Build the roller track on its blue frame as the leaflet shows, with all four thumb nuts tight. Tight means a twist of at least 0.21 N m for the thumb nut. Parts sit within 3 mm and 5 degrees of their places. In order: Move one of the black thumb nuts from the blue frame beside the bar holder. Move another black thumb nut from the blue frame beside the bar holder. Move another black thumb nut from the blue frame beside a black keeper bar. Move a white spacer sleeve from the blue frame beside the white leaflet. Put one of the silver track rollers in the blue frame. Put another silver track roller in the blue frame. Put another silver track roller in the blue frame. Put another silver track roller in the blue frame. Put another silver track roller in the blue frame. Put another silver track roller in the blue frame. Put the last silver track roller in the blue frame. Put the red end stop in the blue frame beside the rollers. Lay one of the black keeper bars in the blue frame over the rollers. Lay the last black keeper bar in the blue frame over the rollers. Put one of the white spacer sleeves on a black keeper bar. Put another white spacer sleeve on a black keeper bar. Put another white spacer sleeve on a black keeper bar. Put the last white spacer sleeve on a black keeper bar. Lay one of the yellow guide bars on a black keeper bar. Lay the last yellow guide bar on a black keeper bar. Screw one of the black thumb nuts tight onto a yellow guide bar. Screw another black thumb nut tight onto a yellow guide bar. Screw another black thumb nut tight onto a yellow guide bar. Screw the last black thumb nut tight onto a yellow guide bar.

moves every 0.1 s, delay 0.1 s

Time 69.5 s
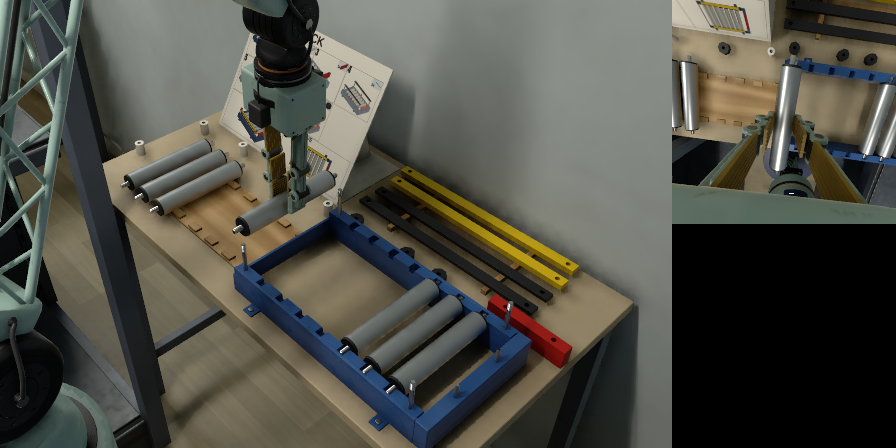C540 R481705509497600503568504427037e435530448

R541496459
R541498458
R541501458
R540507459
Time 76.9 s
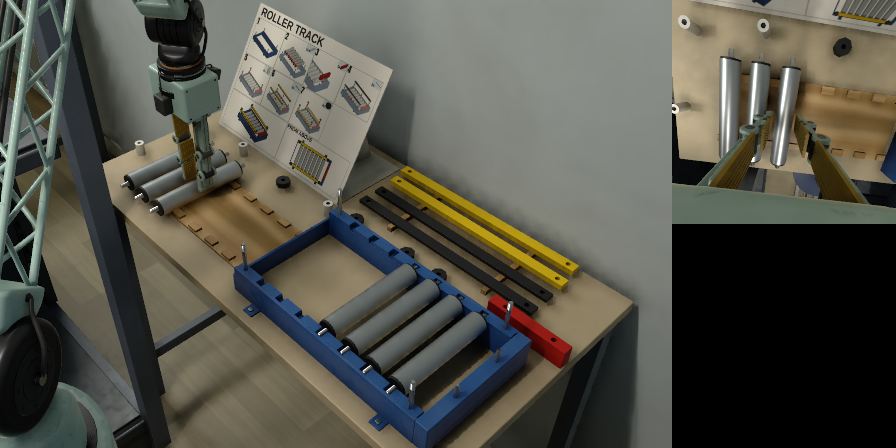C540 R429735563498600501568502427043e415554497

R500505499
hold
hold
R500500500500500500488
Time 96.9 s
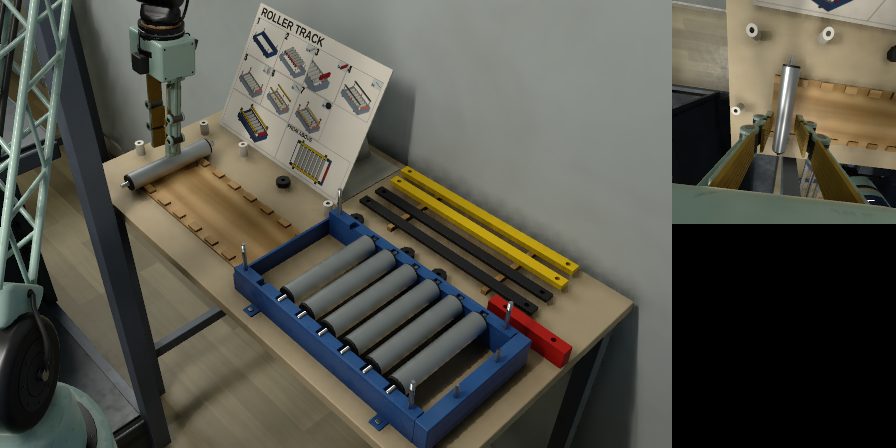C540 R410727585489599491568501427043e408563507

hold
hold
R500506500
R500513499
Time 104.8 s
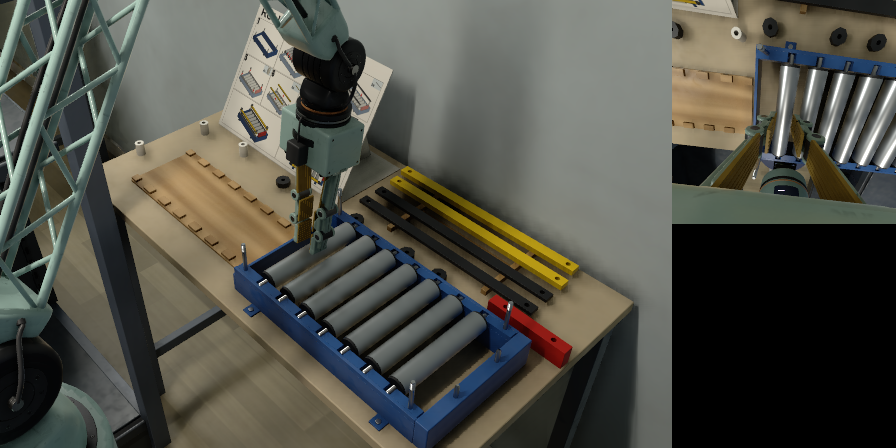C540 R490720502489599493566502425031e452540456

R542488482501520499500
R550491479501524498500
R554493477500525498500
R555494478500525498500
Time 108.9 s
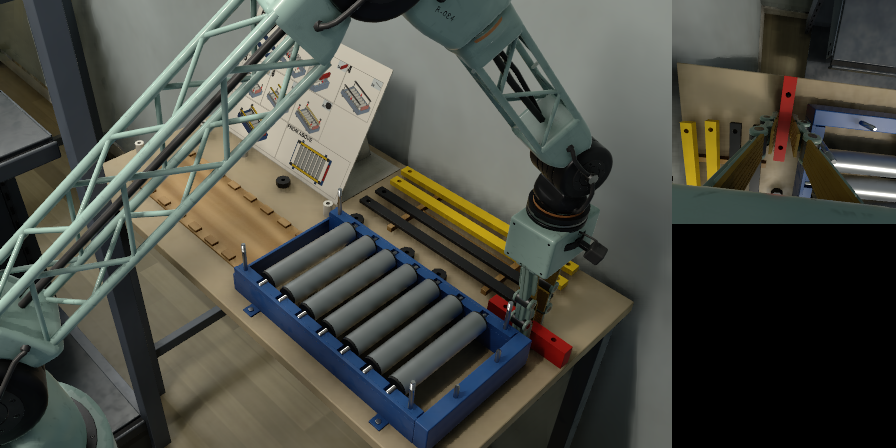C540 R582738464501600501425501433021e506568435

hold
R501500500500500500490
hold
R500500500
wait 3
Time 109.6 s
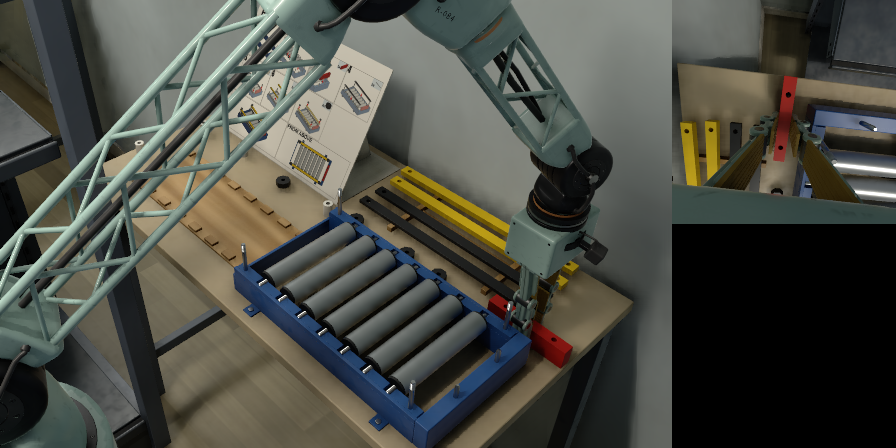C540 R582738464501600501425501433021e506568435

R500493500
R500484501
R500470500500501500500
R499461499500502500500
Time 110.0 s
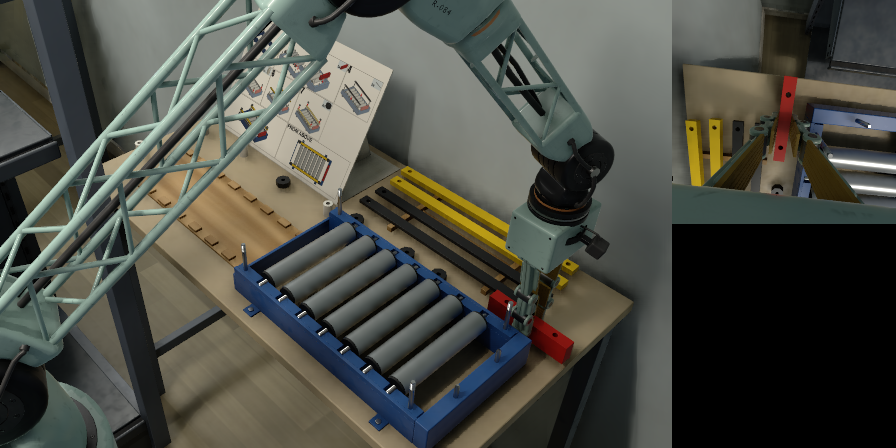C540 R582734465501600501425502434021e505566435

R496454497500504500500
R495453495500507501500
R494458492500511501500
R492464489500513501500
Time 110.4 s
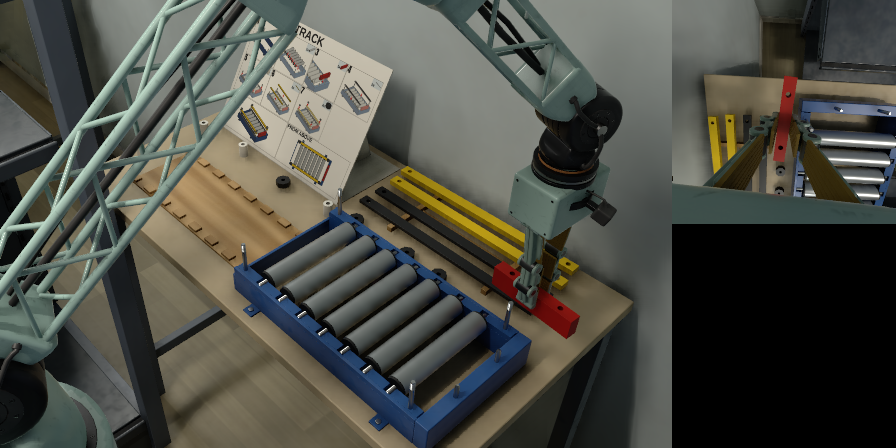C540 R581715463502600502420503440021e496556431

R490475488499515501500
R490482488499517501500
R489491487499518501500
R488495486500518501500
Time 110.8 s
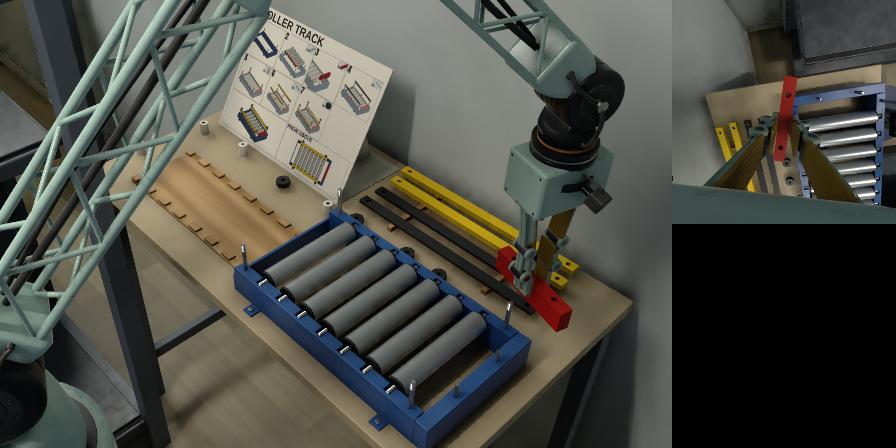C540 R577705458502600501408502460021e488549426

R488498486500518501500
R488499486500519501500
R488499486499518501500
R489499486499518500500
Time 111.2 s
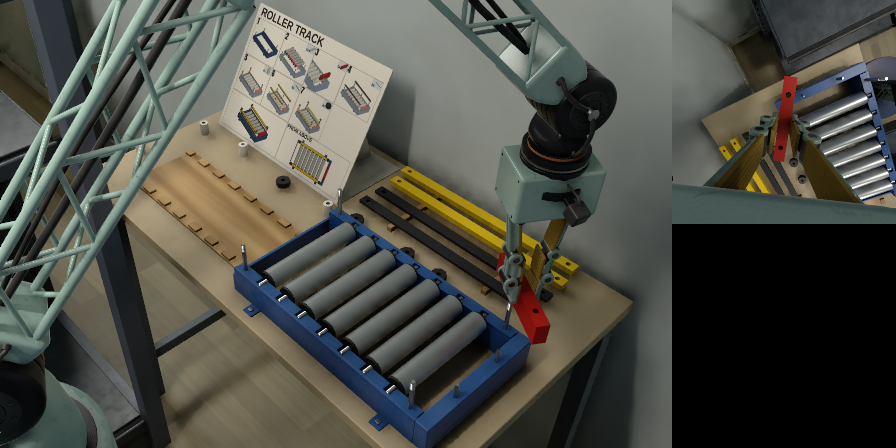C540 R572705452502600501401502486021e485546423

R488500486499518500500
R488499486500518501500
R488498486500518501500
R488498486500519501500
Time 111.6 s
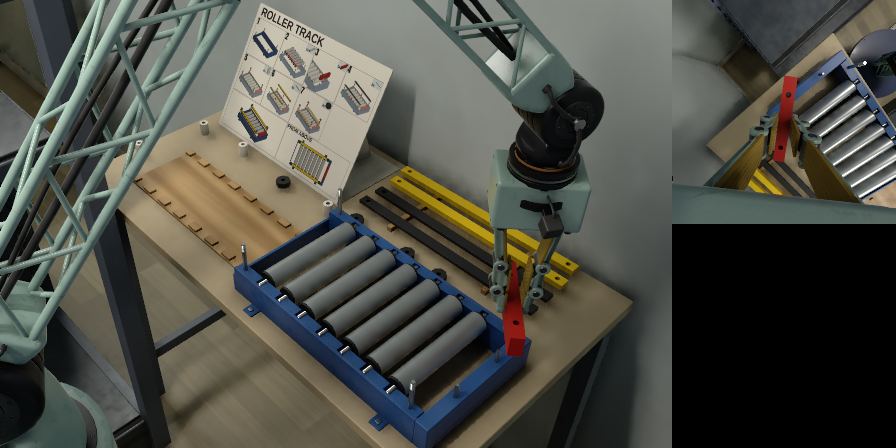C540 R567704446502600501401502512021e481543420

R487499486499519500500
R488499486499518500500
R489499487499518501500
R489500487500518501500
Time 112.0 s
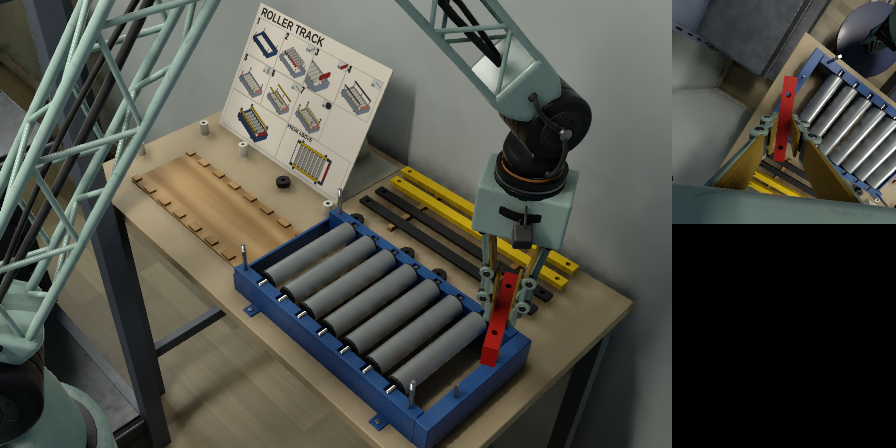C540 R561704440502600500409502542021e477539416

R488503486500518501500
R489504486500517500500
R490507487499516500500
R492510488499515501500
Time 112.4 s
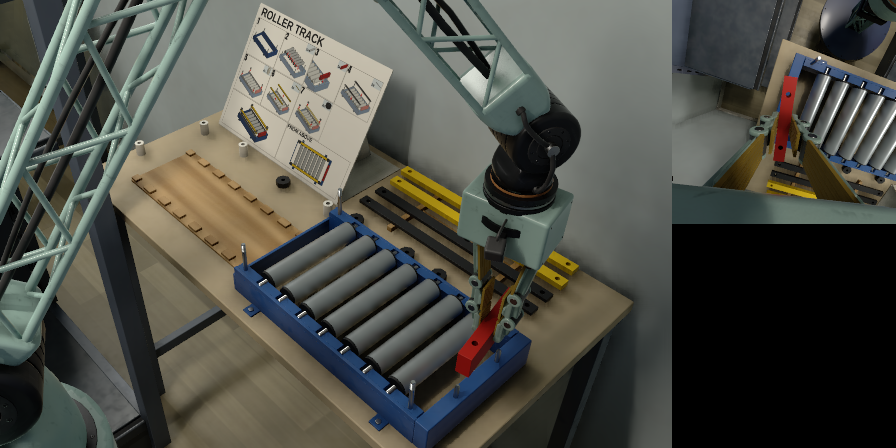C540 R557706435502600500421502561021e475538413

R493515491499512501500
R495518494500508500500
R497516497500504500500
R498512499
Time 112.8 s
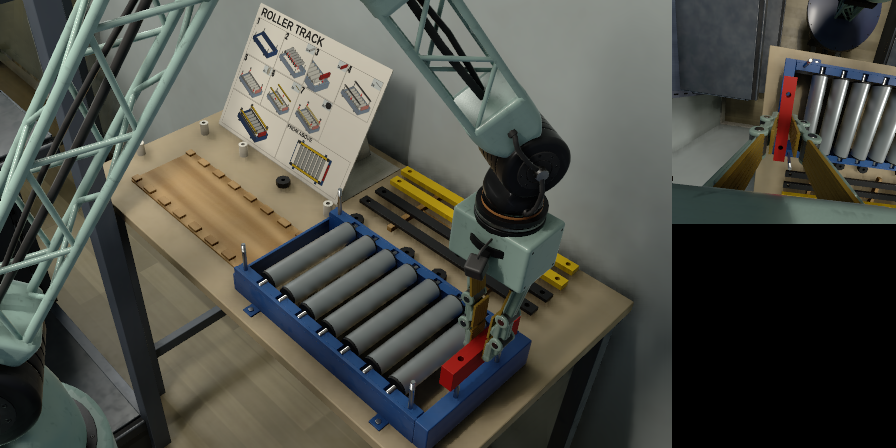C540 R554712431501600499432501573021e477539413

R499506500
R500502500
hold
hold
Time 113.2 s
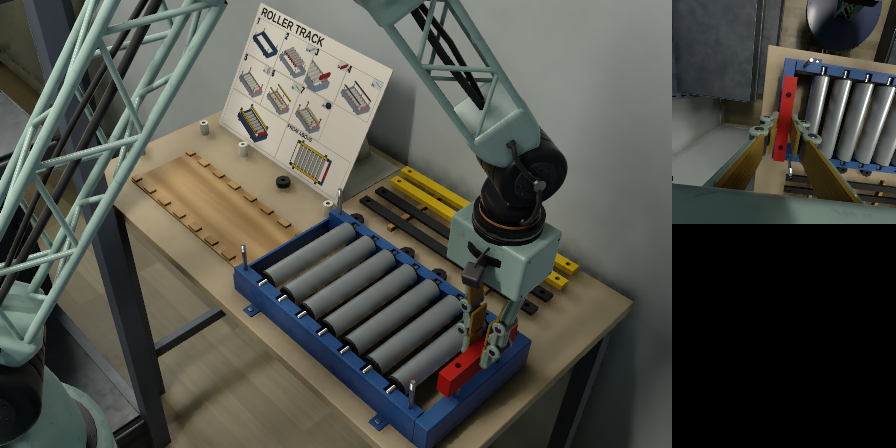C540 R554715431501600499432501573021e479540413

hold
R502504500
R503510500
R502516500
R500517500
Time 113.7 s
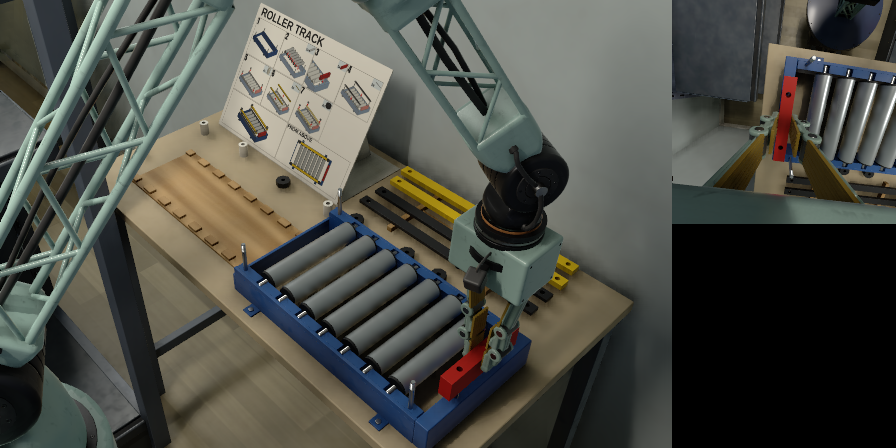C540 R555718431501600499432501573021e482542414

R500515500
R500510500
hold
R499501500
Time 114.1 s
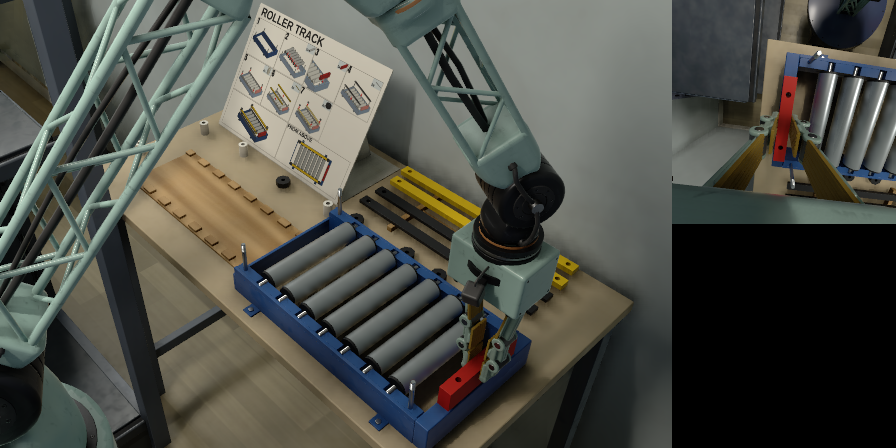C540 R555723431501600499432501573021e485544414

hold
hold
R500500500500501500514
R500500500500501500509
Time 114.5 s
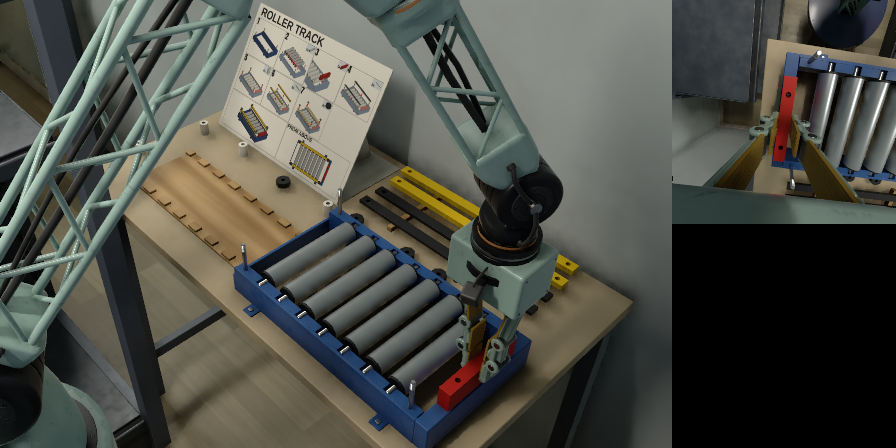C540 R555723431501600499432502573021e485544414

R500500500500500500500
hold
hold
hold
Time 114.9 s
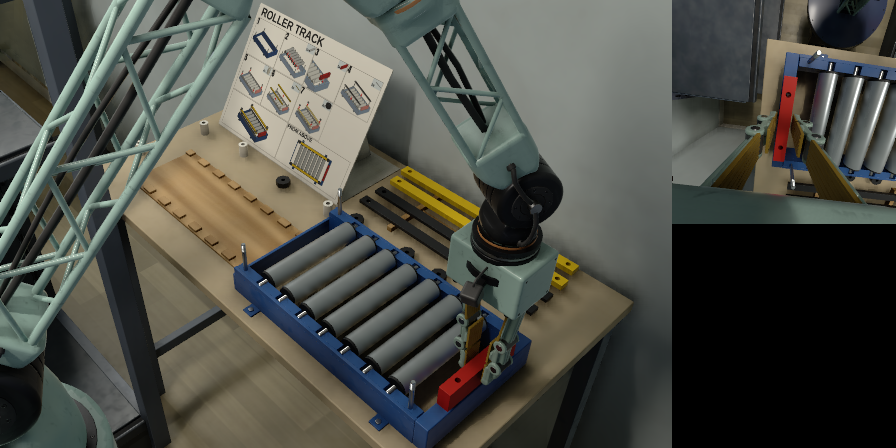C540 R555723431501600499432502573030e485544414

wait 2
R500492500
R501483500500500500505
R501476501500499500500
R501476505500498500500
R500481518501492499497
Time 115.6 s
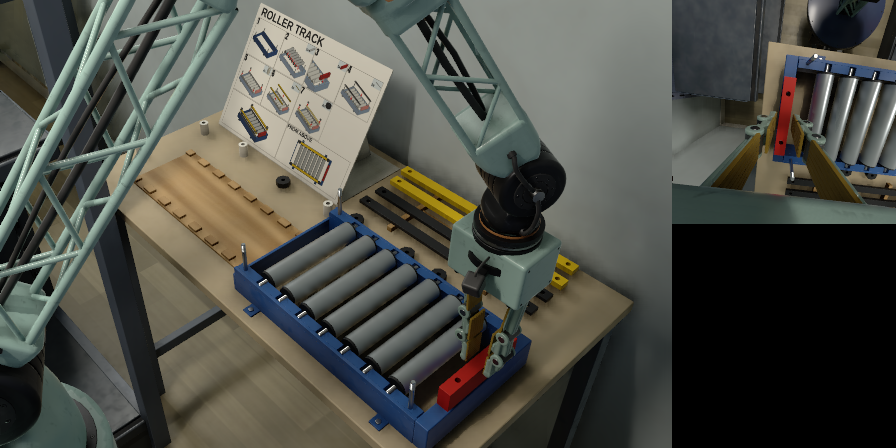C540 R555717431502600499432502573035e481542413

R500488532503486497500
R500497545504479497500
R499502553506475496500
R499507557507473497500
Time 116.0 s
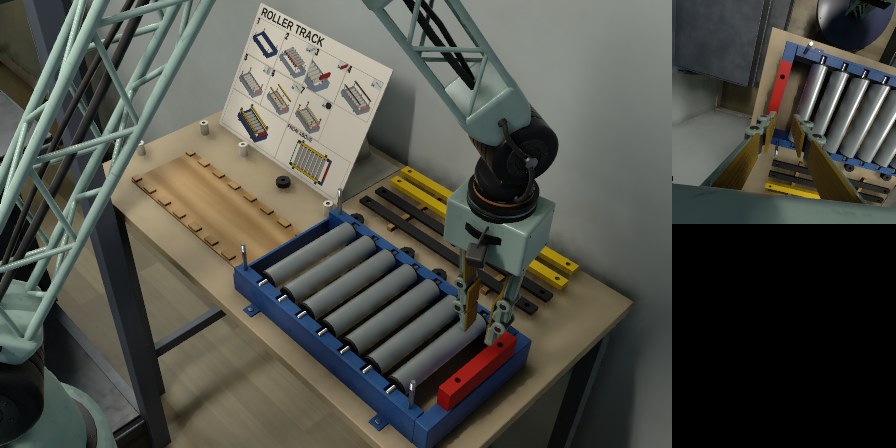C540 R555711443505600503419502559032e476539417

R499509557508473497500
R502510558509473498500
R501509558510473498500
R501510558511473499500
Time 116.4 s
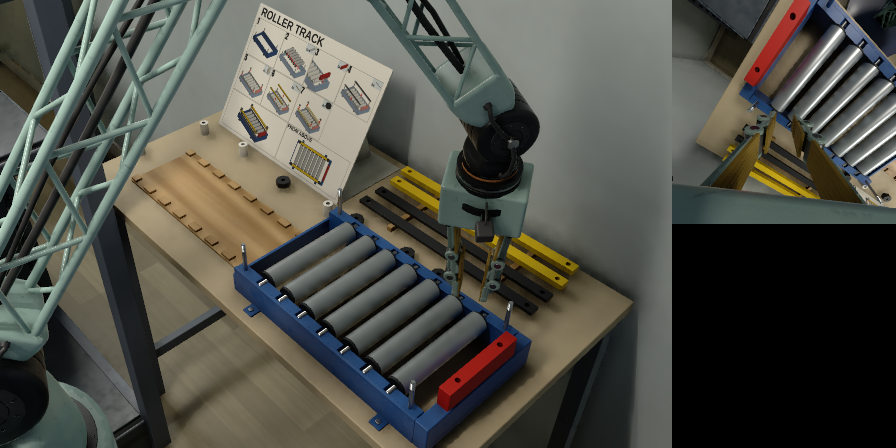C540 R555715470505599514402502520032e480544429

R501510558511473500500
R501510558510473501500
R501511559510474502500
R501513560510474503500
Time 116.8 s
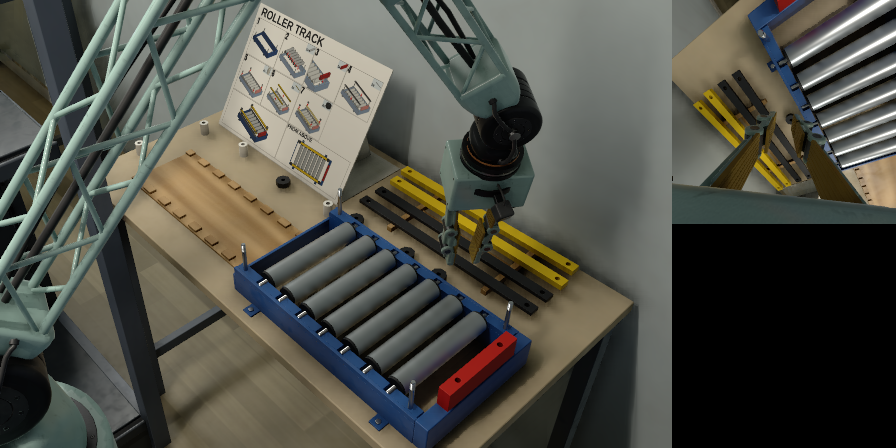C540 R555719494497597525402502481032e488553439

R500515559510474503500
R500516556510475503500
R500516551509477504500
R501518541508481504500
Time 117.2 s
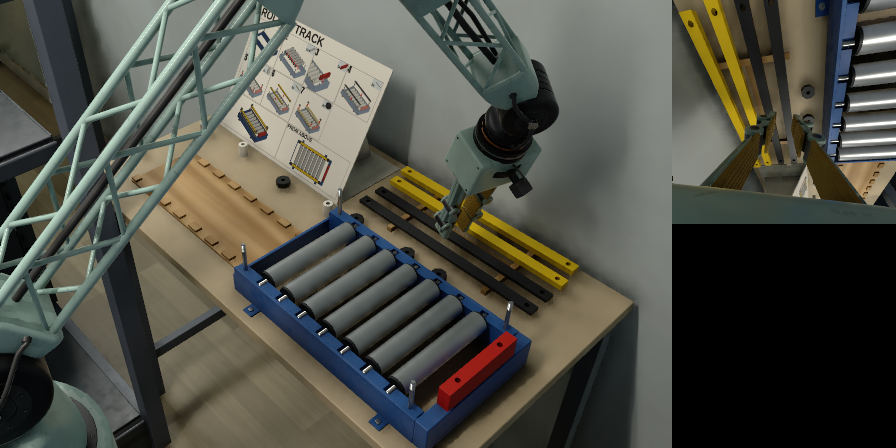C540 R556725517482594530415501447032e498567452

R500519531506486503500
R500516518505493501500
R500513508
R500507501503500500500
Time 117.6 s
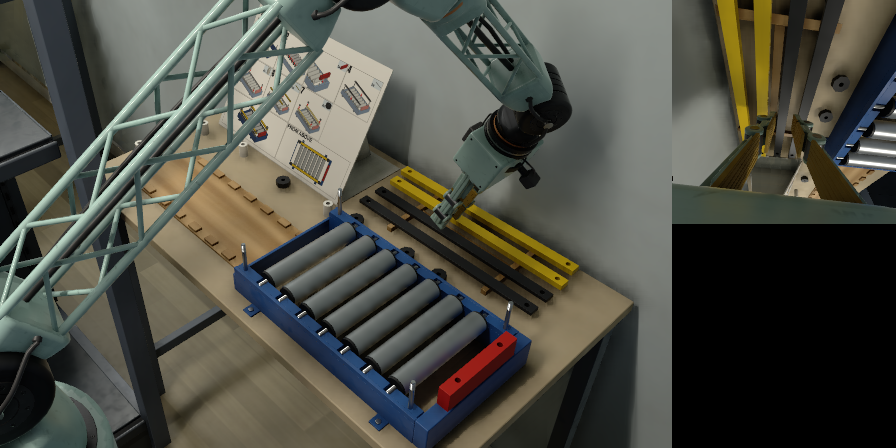C540 R556732529473591531426501433032e504577458

hold
hold
hold
hold
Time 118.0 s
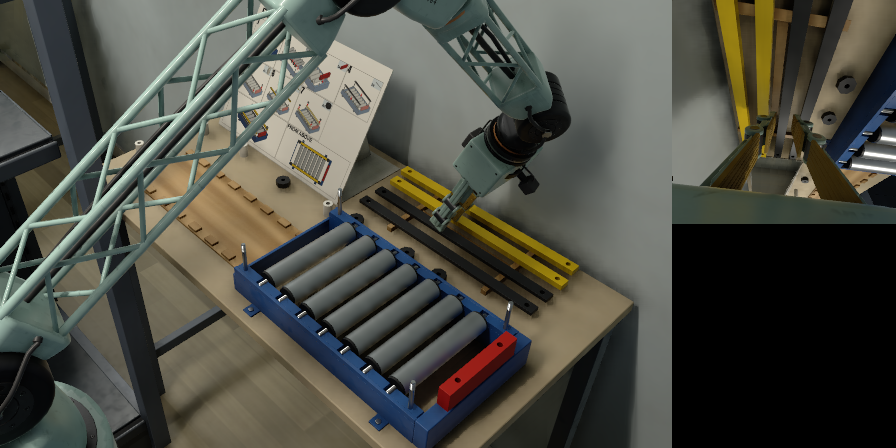C540 R556733529473590533426502433032e504577457

R501506499
R502512498
R501515499
R501512499
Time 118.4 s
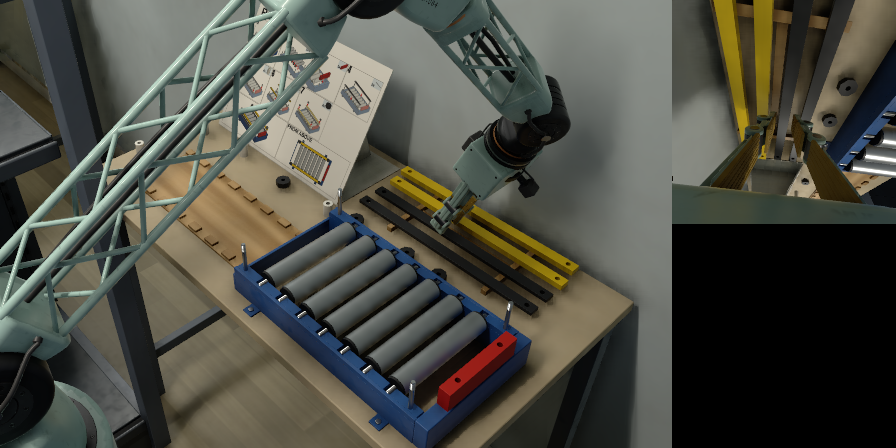C540 R556736528473590533426502433032e506579458

R500506500
hold
R500500500
R501500500500500500482
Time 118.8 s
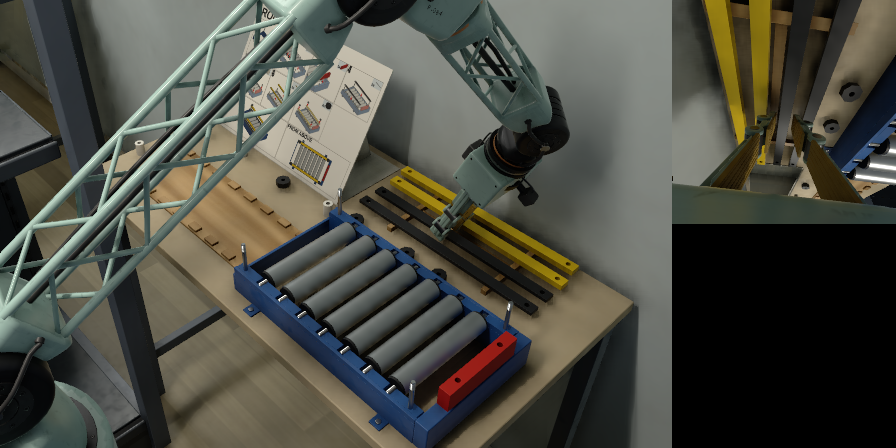C540 R556738528473590533426502433032e506580458

R500501500
hold
hold
hold
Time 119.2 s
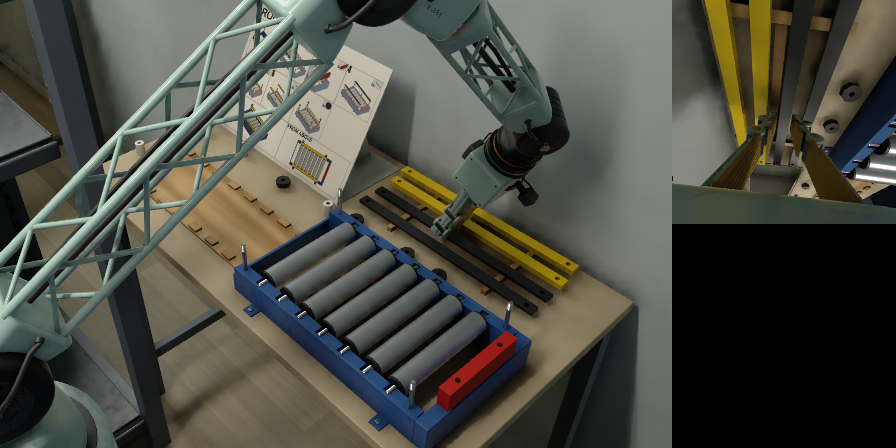C540 R556739528473590533426502433021e507580458

hold
hold
R500499500499500500490
hold
hold
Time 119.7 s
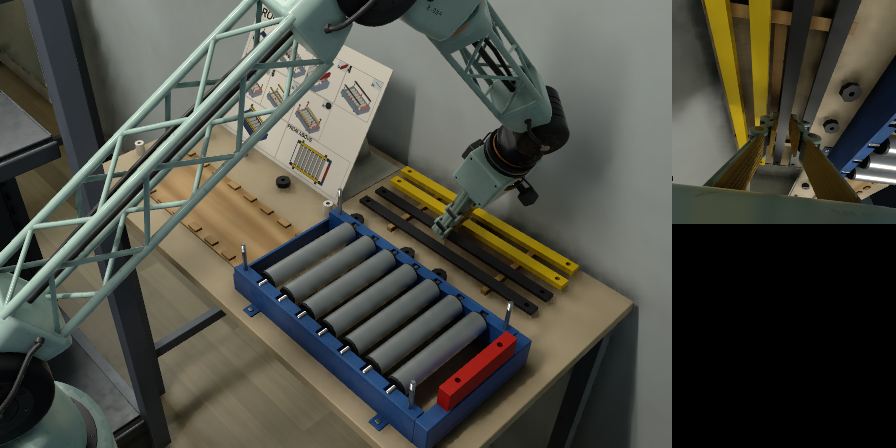C540 R556738528472591532426501433021e506580459

hold
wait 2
R500493500
R499484498
R493471490
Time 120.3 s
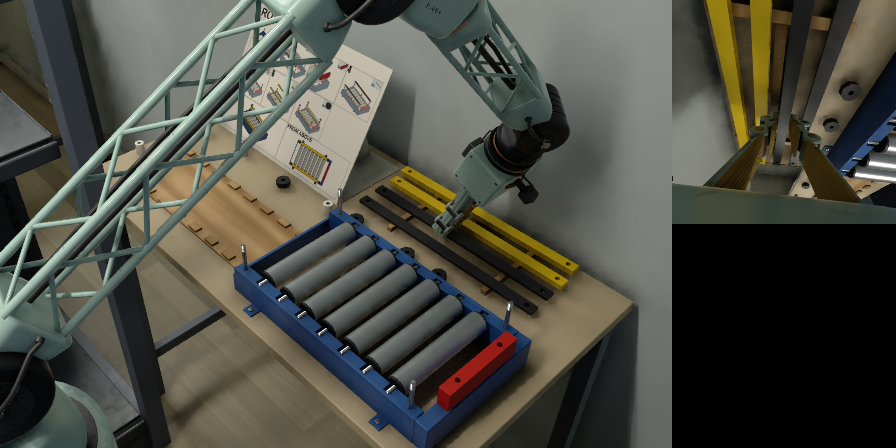C540 R556736528473591532426502433021e505578458

R486463481
R478460473
R474461469
R471464466
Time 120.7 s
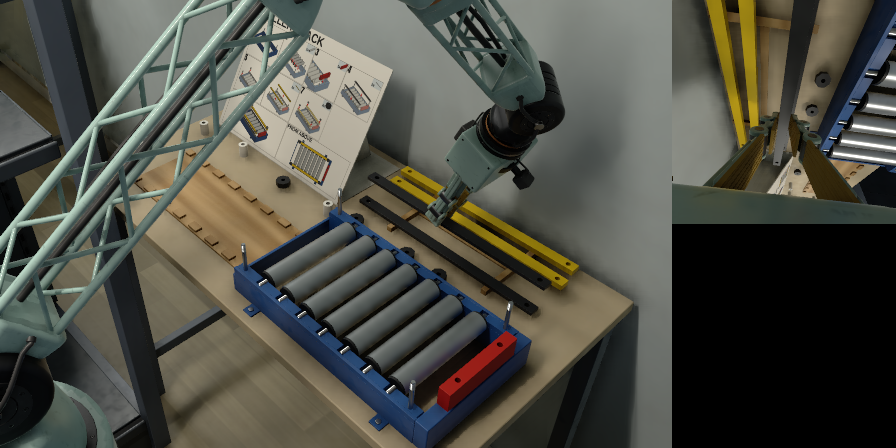C540 R550722520474591533425503433021e498567451

R470466465
R472472466
R474478468
R479488474
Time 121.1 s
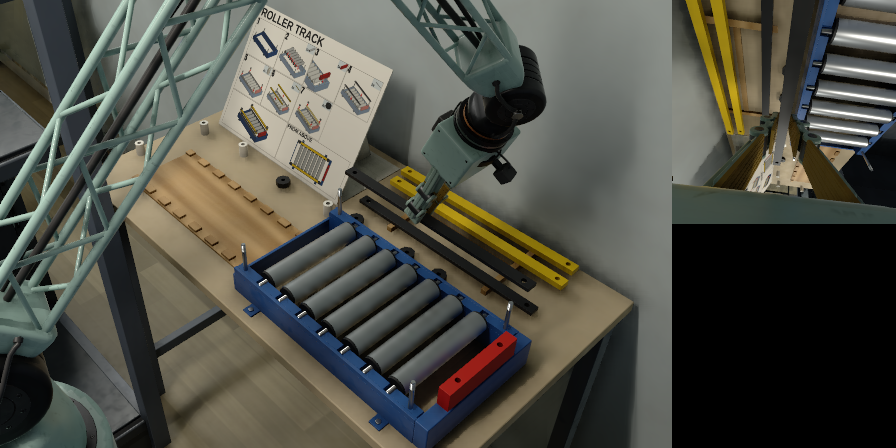C540 R538709506475591534425504434021e486552440

R484497480
R491505488
R497509495
R500507499
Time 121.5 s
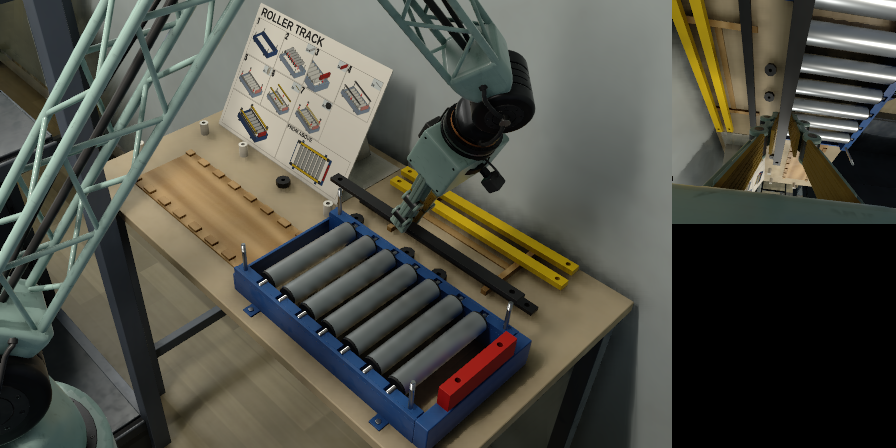C540 R532709499473591533426502433021e482547435

R500503500
R500500500500500499500
R500500500
hold
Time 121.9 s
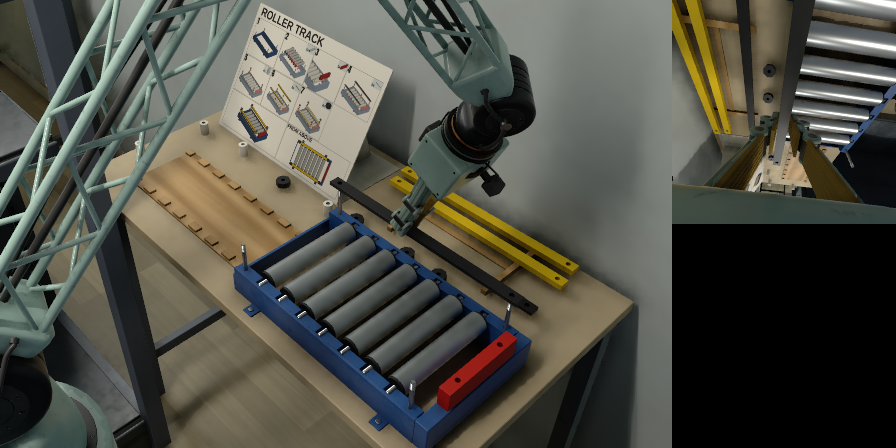C540 R532710499473591532426502433021e482548436

hold
hold
R500500499500500501500
R500501499
R500505499
